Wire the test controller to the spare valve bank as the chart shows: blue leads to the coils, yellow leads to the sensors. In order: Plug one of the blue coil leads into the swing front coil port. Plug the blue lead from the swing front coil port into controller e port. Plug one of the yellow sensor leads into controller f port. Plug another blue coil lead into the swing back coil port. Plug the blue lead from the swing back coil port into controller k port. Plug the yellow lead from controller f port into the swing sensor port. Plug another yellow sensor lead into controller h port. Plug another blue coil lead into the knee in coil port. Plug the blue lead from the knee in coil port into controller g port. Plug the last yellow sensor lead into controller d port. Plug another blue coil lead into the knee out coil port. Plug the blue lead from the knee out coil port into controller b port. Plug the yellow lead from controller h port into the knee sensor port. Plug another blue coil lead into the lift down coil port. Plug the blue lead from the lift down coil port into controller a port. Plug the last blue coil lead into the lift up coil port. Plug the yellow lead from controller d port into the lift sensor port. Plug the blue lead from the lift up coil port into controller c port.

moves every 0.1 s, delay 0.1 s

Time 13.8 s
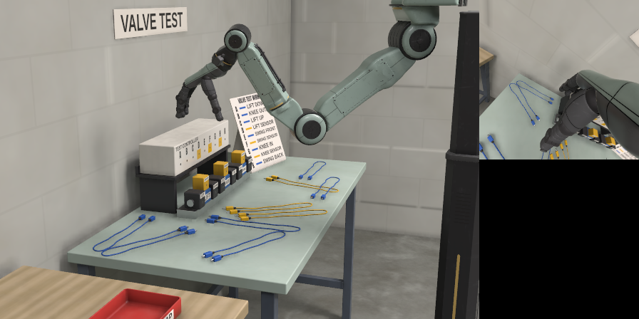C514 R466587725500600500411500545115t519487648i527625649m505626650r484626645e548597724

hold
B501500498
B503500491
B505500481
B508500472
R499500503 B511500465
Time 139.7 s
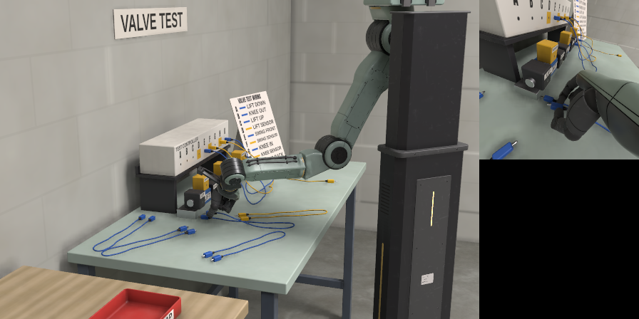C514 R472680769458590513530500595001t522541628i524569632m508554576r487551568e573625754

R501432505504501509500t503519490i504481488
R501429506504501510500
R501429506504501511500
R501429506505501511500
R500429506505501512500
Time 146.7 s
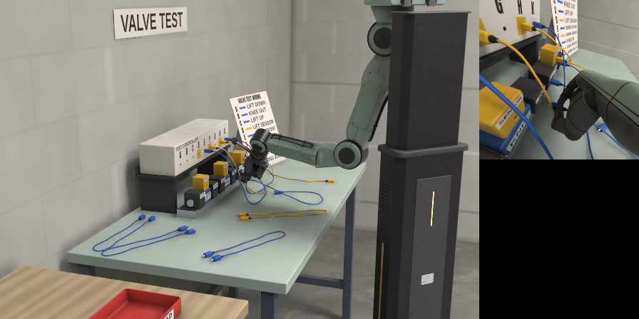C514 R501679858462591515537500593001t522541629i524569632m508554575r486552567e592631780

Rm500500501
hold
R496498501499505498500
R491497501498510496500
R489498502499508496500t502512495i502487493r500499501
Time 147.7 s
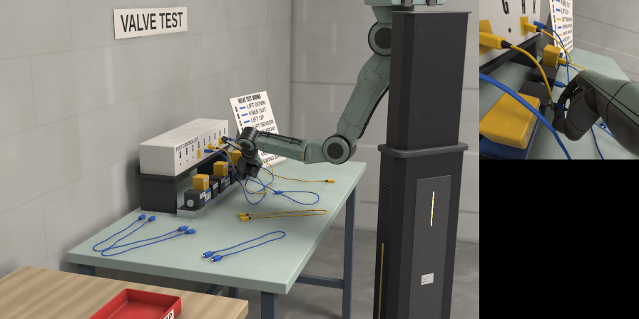C514 R497678859468593517546500589001t521542629i524569632m508554576r486552567e582628783

Rt503515492i503484490r500500501
Rt504517491i504482488
Rt504519490i504480487
Ri503479487
Rt505520490
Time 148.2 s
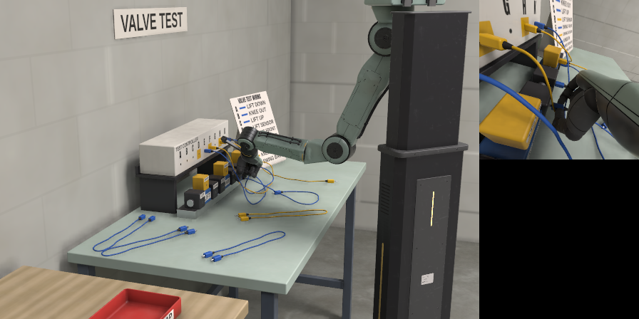C514 R496678860468593517546500589001t520542628i524569632m508554576r486552568e582628784

hold
hold
R496500500500501501500
R494500500501502503500
R492500500
R490498500501501501500
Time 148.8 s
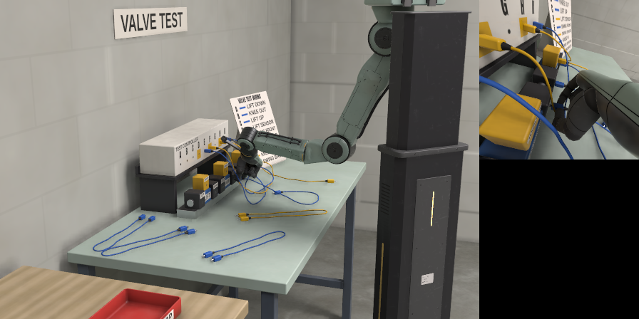C514 R496678860467592518548500588000t520542629i525569632m508554576r486552568e582628783

R489499500
hold
R491500501
R493501503
R494499503
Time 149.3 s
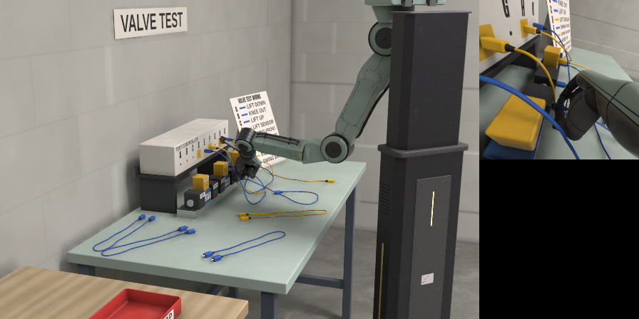C514 R495678860466592520549500587000t520543628i525569633m508554576r486552568e580627784

R494497502
R493497501
R492496500
R491497500
R490498501
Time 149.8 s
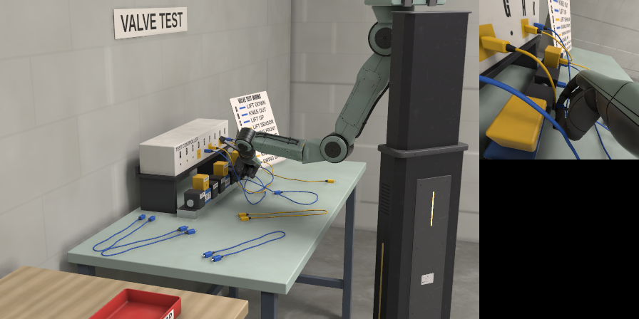C514 R494678860466592519549500587000t519543629i525570633m508554576r486552568e580627784

hold
hold
hold
R497499501t506518491i504479487m500500501r500499500
R501500500t505510495i502488492m500499505r501498504
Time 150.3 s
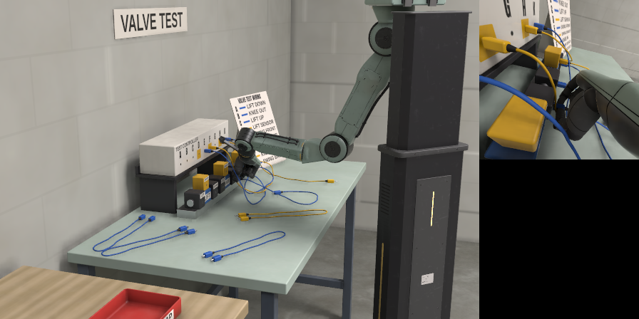C514 R494678860466592519549500587000t518543628i525570633m508554576r486552568e579627784

R502500500t504498500i500502496m500499507r501497508
Rt503492502i499508498m500498510r500500508
R502498499t503491502i499509499m500500507r500499507
R504495498t502493500i499507500m500500506r500499505
R505491496t501498499i500502500
